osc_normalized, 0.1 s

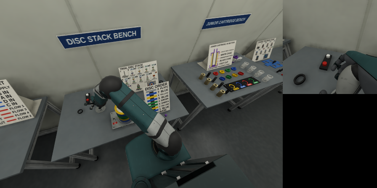R 591 428 118, 4 62 -79, 100 -6 0, 37, tips 15 11 113, 15 82 114, 6 44 74. Base. Camera 10 147 850, 58 -21 -79, -34 -94 0

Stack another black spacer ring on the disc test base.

[0.033, 0.080, -0.048, 0.000, -0.001, 0.028, 0.25, -0.001, 0.011, 0.003, 0.000, 0.000, 0.000, 0.000, 0.000, 0.000, 0.000, 0.000, 0.000]
